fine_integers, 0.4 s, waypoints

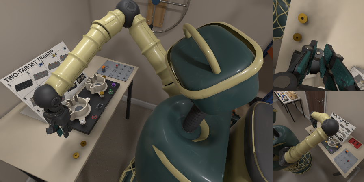R 511 172 109, 0 1 -100, 95 30 0, 18. Base. Camera 101 324 737, 31 -64 -70, -85 -51 9
51083,17226,10946,-18526,-25368,-94,1805,0,0,0

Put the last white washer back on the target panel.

56445,3642,13665,-18538,-25370,9,14,12,9,-1
